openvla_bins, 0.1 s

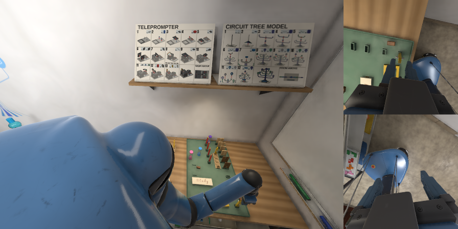R 278 726 294, 0 82 57, 50 50 -71, 94. L 390 463 626, 18 82 55, -11 57 -81, 26. Base. Head 60 35. Camera 1641, 0 -82 -57

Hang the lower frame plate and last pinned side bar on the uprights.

128 128 128 128 128 128 255 128 134 133 128 128 128 71 128 128 128 128 128
